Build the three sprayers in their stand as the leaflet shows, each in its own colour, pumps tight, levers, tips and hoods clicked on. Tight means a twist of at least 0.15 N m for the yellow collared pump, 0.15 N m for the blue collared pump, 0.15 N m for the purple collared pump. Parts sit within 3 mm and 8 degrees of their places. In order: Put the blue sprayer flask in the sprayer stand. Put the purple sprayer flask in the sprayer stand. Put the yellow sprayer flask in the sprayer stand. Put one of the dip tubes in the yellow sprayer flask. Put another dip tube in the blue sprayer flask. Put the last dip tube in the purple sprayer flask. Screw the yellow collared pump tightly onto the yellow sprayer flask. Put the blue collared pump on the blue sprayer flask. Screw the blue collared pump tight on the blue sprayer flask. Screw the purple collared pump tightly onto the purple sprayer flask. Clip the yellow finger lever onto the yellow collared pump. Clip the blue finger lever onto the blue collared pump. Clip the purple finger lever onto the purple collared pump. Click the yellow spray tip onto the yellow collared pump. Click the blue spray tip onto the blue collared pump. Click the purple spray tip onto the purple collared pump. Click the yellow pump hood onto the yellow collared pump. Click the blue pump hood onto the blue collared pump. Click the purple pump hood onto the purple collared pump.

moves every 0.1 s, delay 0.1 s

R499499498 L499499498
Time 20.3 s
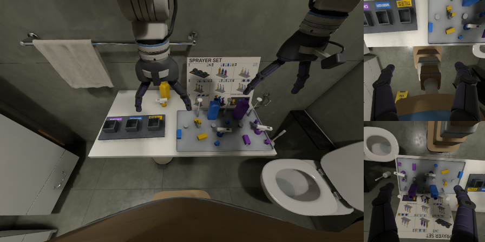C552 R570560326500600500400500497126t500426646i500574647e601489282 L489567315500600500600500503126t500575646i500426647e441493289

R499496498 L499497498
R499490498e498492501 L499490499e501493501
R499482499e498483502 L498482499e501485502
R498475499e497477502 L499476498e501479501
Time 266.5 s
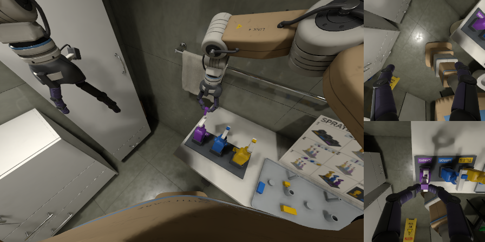C552 R531605350502600500580499440011t500486646i500514646e562520307 L436567314500600500600500503126t500575646i500426647e399487273

hold
R502499498
hold
hold
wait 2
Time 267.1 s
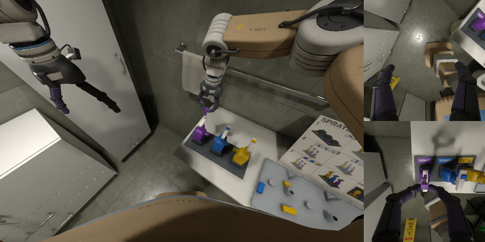C552 R532605350502600500580499440011t500486646i500514646e563520308 L436567314500600500600500503126t500575646i500426647e399487273

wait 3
R502501497500500499500
R502503496500499499500t500514494i500482492
R502504496500499499500t500516492i500478490
R502505497500499499500t500517492i500477489
R502508497
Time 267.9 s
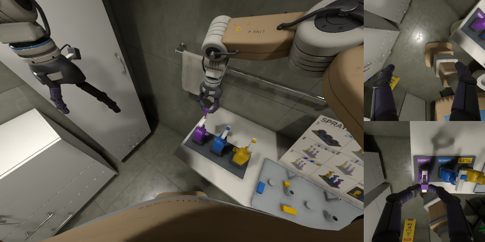C552 R532607350503600500581498441010t500487646i500514646e562521308 L436567314500600500600500503126t500575646i500426647e399487273

R502510497
R502512497
R501513498
R501514499
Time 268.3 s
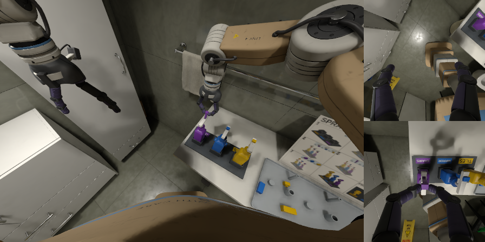C552 R532611349504600500581497441010t500487645i500514646e562524308 L436567314500600500600500503126t500575646i500426647e399487273

R501515498
R501514498
R501513498
R501510499
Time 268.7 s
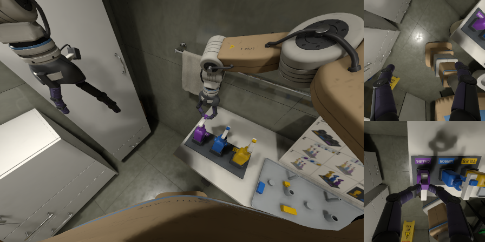C552 R532618349504600500581497441010t500487645i500514646e562528309 L436567314500600500600500503126t500575646i500426647e399487273

R502507498
R502503498
hold
R501499498
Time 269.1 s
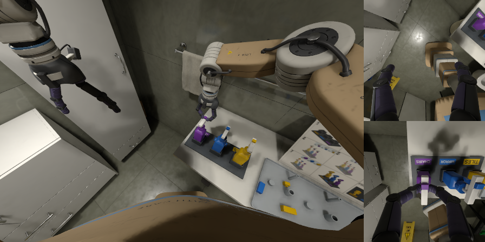C552 R532621350504600500581497441010t500487645i500514646e562530309 L436567314500600500600500503126t500575646i500426647e399487273

R501497498
R501493498
R502490498
R502492498
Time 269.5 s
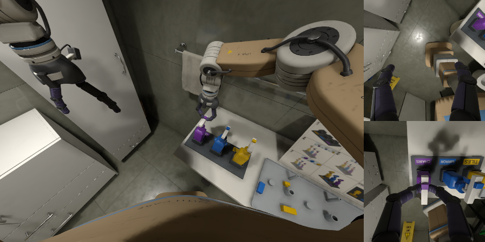C552 R532620350504600500581497441010t500487645i500514646e561529309 L436567314500600500600500503126t500575646i500426647e399487273

hold
R501498498
hold
hold
R501501498t500518491i500473487
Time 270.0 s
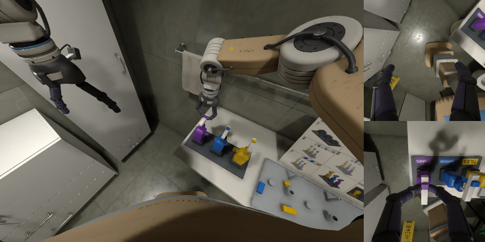C552 R532618349504600500581497441010t500487645i500514646e562528309 L436567314500600500600500503126t500575646i500426647e399487273

R501503498t500520490i500470485
R501504498i500470484
R501504498t500516493i500477489
Rt500505498i500492497
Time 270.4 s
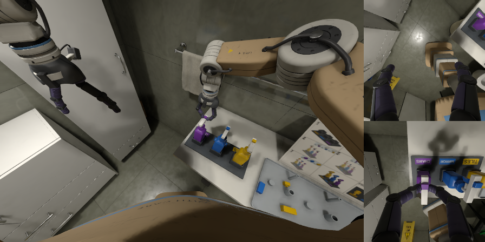C552 R532620349504600500581497441009t500487645i500514646e562529309 L436567314500600500600500503126t500575646i500426647e399487273

Rt500499500i500501500
Rt500497500i500503500
Rt500495500i500505500
Rt500494500i500505500
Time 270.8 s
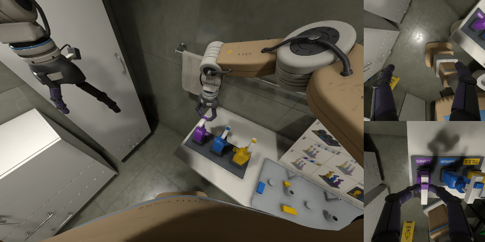C552 R532621349504600500581497441015t500484646i500516647e561530309 L436567314500600500600500503126t500575646i500426647e399487273

hold
hold
R502497498
R502488498
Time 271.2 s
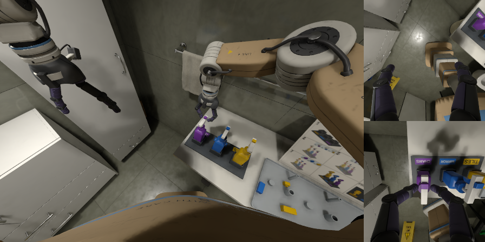C552 R532621349504600500581497441025t500479646i500521647e562530309 L436567314500600500600500503126t500575646i500426647e399487273

R503480498500503500500t500496500i500504500
R510479496500512501500
R518483493500521501500
R527492491500530501500
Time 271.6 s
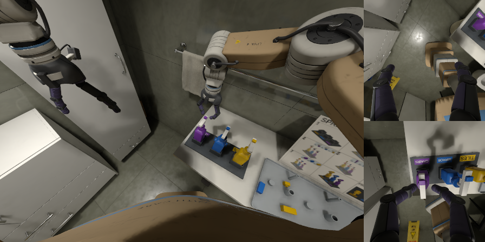C552 R535614349503600500574498432031t500476646i500524647e565526309 L436567314500600500600500503126t500575646i500426647e399487273

R531497491500536502500e533497500
R527500492500532502500e528498499
R519500493500523501500e518501499
R510500495500512500500e507503500
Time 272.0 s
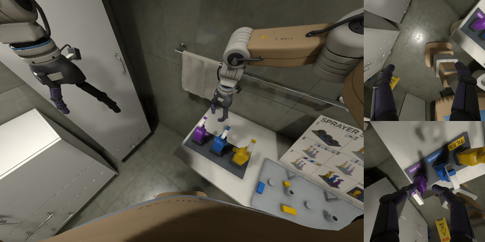C552 R545613346500600500536500407032t500475646i500524647e578524309 L436567314500600500600500503126t500575646i500426647e398488273

R503499497500504500500e500500500
Re498499500
hold
hold
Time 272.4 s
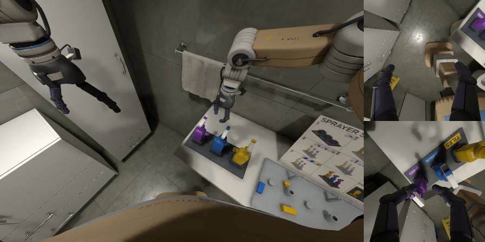C552 R547613345500600500530500404032t500475646i500524647e582524308 L436567314500600500600500503126t500575646i500426647e399487273

B499499492
B498497477
B497495462
B496493448
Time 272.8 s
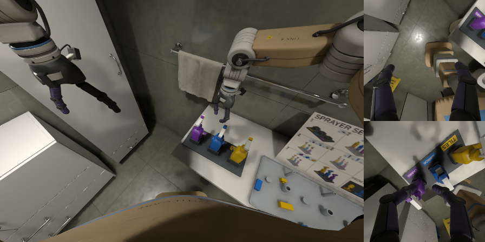C552 R547613345501600500530500405032t500475646i500524647e581524310 L436567314500600500600500503126t500575646i500426647e398487272

B495491437
B495490432
B495490429
B495491433
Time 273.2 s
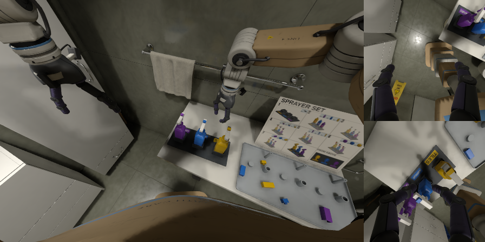C552 R547613345500600500530500405033t500475646i500524647e579524310 L436567314500600500600500503126t500575646i500426647e397487270

B495492439
B496493450
B497495462
B498497480
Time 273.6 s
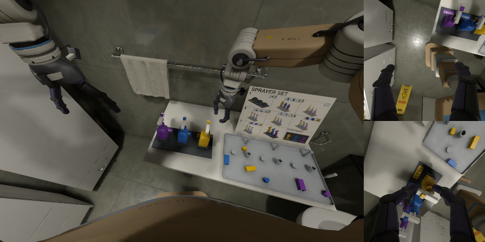C552 R546613345500600500530500405033t500475646i500524647e580524310 L436567314500600500600500503126t500575646i500426647e397487272

hold
hold
hold
hold
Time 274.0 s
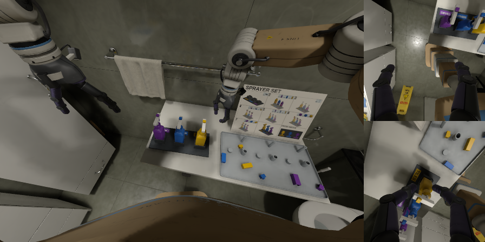C552 R547613345500600500530500405033t500475646i500525647e582524308 L436567314500600500600500503126t500575646i500426647e399487273

hold
hold
R507505497500508500500
R514513495500517500500
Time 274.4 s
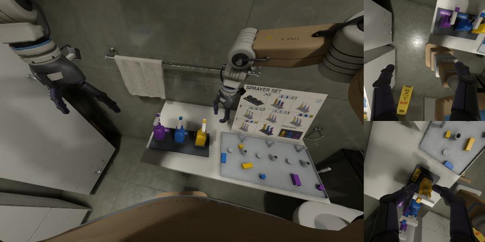C552 R547613345500600500529500404033t500475646i500524647e581524308 L436567314500600500600500503126t500575646i500426647e399487273

R522522492500527500500
R529529491500535500500
R535535489500543500500
R539539488501548500500
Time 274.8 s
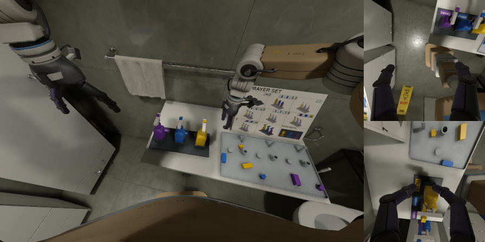C552 R557624343500600500485500401033t500475646i500525647e590531308 L436567314500600500600500503126t500575646i500426647e399487273

R540540487501550500500
R540541487500551500500
R539540488500550500500
R539540488501550500500e521527486
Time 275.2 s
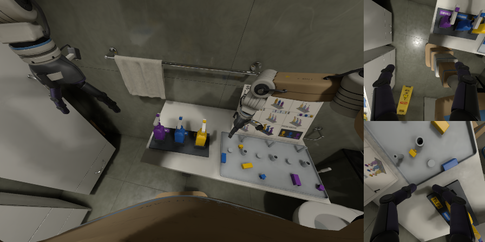C552 R574642338500600499422500437033t500475646i500525647e603544303 L436567314500600500600500503126t500575646i500426647e398487273

R535535489501544500500
R529529490500537500500
R521521493500527500500
R515514495501519500500
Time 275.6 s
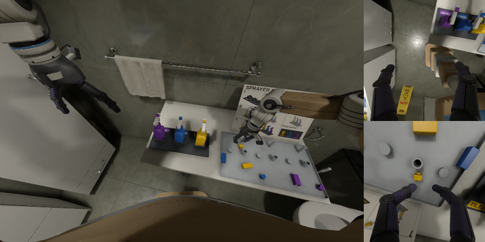C552 R587657334500600499400500493033t500475646i500525647e611555297 L436567314500600500600500503126t500575646i500426647e398487273

R507506497501510500500
R502501498
hold
hold
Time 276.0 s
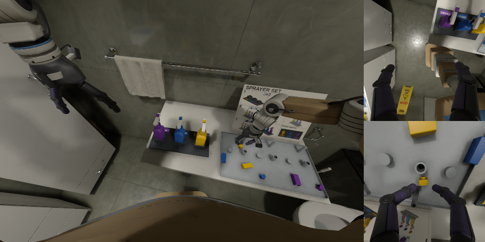C552 R590660333500600500400500506033t500475646i500525647e613558295 L436567314500600500600500503126t500575646i500426647e398487273

hold
hold
R499498499
R498497499
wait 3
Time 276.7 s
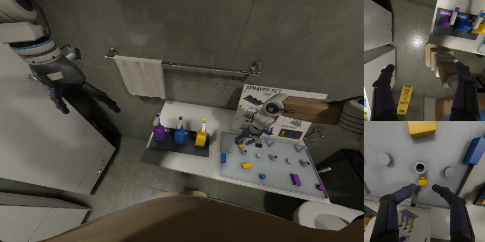C552 R590659333500600500400500505033t500475646i500525647e613557295 L436567314500600500600500503126t500575646i500426647e398487273

R500507500500495499500
R501516501500490499500
R501519501500492500500
R500516499
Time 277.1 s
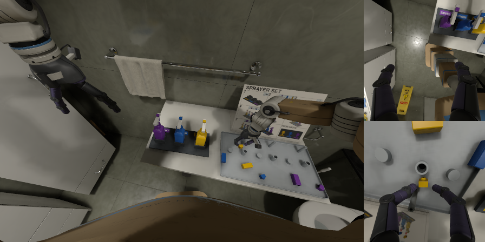C552 R590664334501600500400501497033t500475646i500525647e611559296 L436567314500600500600500503126t500575646i500426647e398487273

R500509498
hold
R500499499
Rt500505500i500494500
hold
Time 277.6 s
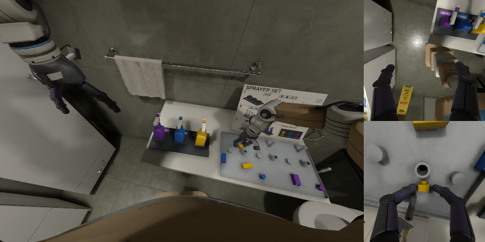C552 R590668334500600500400500496033t500475646i500525647e609562296 L436567314500600500600500503126t500575646i500426647e398487273

Rt500505500
Rt500505500i500494500
Rt500505500i500494500
Rt500501500i500498499
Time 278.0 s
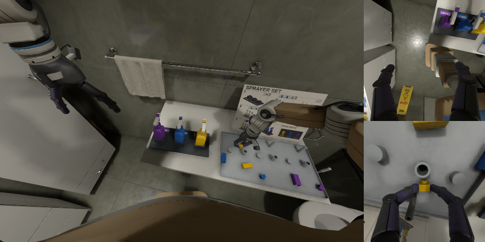C552 R590668334500600500400500496020t500481646i500518647e609562296 L436567314500600500600500503126t500575646i500426647e398487273

Rt500506498i500490496
Rt500512495i500481492
Rt500516493i500476489
hold
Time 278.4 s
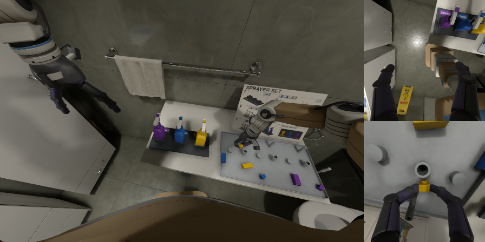C552 R591668334500600500400500496018t500482646i500517646e609562296 L436567314500600500600500503126t500575646i500426647e398487273

Rt500516493i500476489
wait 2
R499489499
R499478499
R500467499
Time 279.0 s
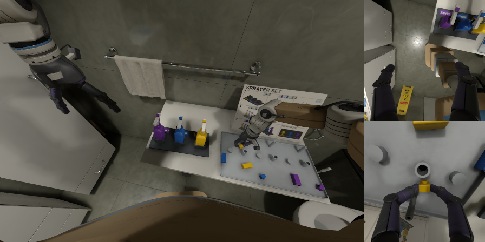C552 R590667334500600500400500496017t500483646i500517646e609562296 L436567314500600500600500503126t500575646i500426647e398487273

R500461498
R500462499
R500469499e504481502
R499481499
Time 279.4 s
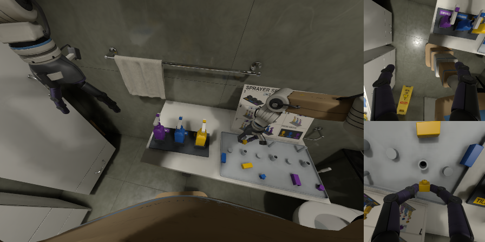C552 R591652334500600501400500496017t500483646i500517646e615553295 L436567314500600500600500503126t500575646i500426647e398487273

hold
hold
hold
hold
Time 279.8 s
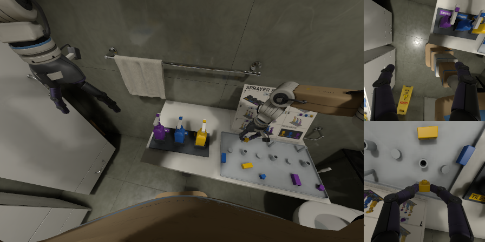C552 R590647334500600500400500496017t500483646i500517646e616550295 L436567314500600500600500503126t500575646i500426647e398487273

R493494500500490501500
R485489501500479502500
R477483502501468502500
R470478503502459503500
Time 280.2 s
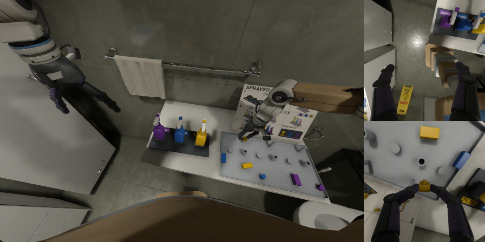C552 R586645334498600500403499476017t500483646i500517646e615549296 L436567314500600500600500503126t500575646i500426647e398487273

R467476504503453504500
R465475505504450504500
R464474505505449504500
R464474504505449504500e483479511
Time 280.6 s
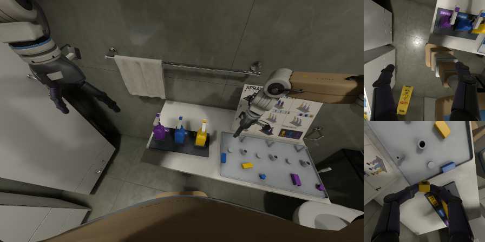C552 R572635337493600502442497419017t500483646i500517646e611543299 L436567314500600500600500503126t500575646i500426647e398487273

R465475504506450503500
R466475504507451503500
R466475504507450503500
R465475505508450503500
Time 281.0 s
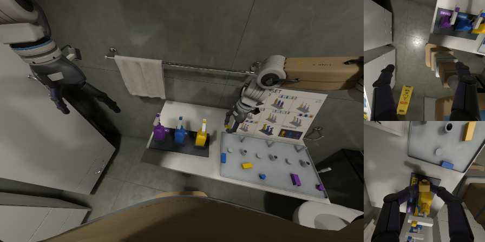C552 R557625339486599503512505401017t500483646i500517646e604535303 L436567314500600500600500503126t500575646i500426647e398487273

R465475505509450503500
R465475504510450503500
R468480504510453503500
R470485504510457503500
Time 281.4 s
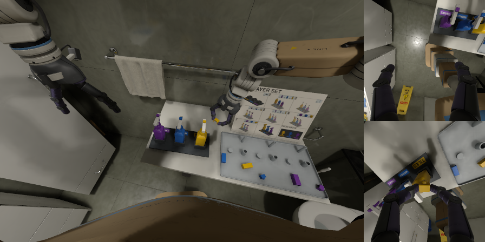C552 R542615342480598504574518436017t500483646i500517646e596527305 L436567314500600500600500503126t500575646i500426647e398487273

R477492503508466503500
R484496502506476502500
R492498500504488501500
hold
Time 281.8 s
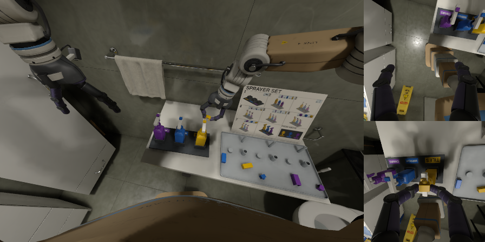C552 R533613343476597504594525476017t500483646i500517646e590524307 L436567314500600500600500503126t500575646i500426647e399487273

hold
R501499498500500500500
hold
hold
hold
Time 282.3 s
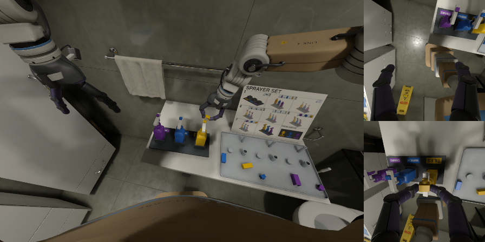C552 R533613343475597504594525478017t500483646i500517646e590524307 L436567314500600500600500503126t500575646i500426647e398487273

hold
R501499499
R502499499
hold
R501499498
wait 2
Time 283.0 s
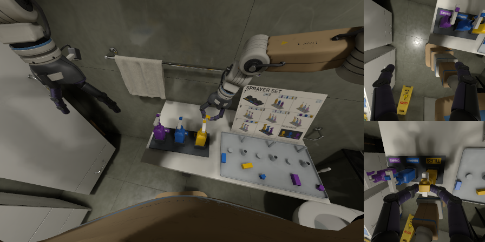C552 R533613343475597504594525478017t500483646i500517646e590524307 L436567314500600500600500503126t500575646i500426647e398487273

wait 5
R501502503
R502505507501499500500
R502506509
R501506509
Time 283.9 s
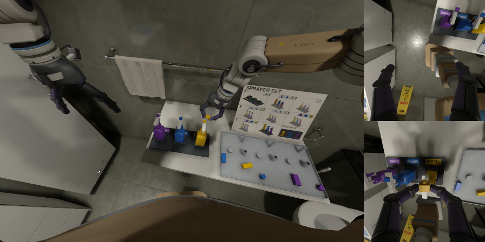C552 R534614345476597505594525478017t500483646i500517646e589525307 L436567314500600500600500503126t500575646i500426647e398487273

R501506505
R501507500
R501506498
R500504499
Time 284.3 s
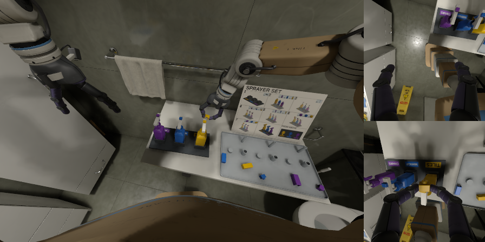C552 R534617348475597505594525479017t500483646i500517646e587527308 L436567314500600500600500503126t500575646i500426647e399487273

R499501500
R497500499
R496499499
R496499499500500499500
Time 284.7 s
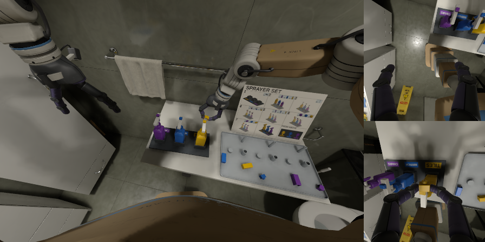C552 R533619348475597505594525479017t500483646i500517646e587528308 L436567314500600500600500503126t500575646i500426647e398487273

R496500499499500493500
R497501499498500487500
R496502499497500484500
R497502499497500484500
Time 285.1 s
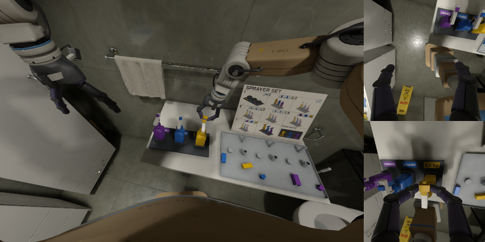C552 R532620348485599503596516479017t500483646i500517646e578528309 L436567314500600500600500503126t500575646i500426647e398487273

R499502498499500490500
R501501497
R503501497
hold
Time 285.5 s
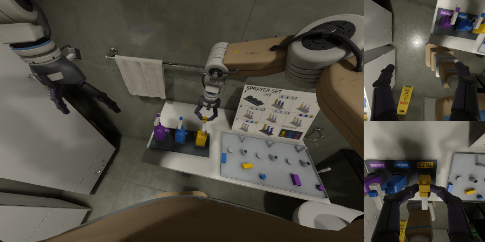C552 R532621348499600500598501478017t500483646i500517646e566528309 L436568314500600500600500503126t500575646i500426647e399487273

hold
hold
hold
R501501498500501501500
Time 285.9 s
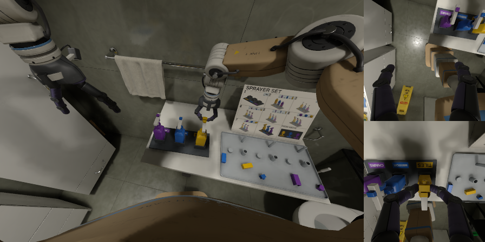C552 R532621348499600501598501478017t500483646i500517646e566528310 L436567314500600500600500503126t500575646i500426647e399487273

R501504498
R501506498
R501504498
hold
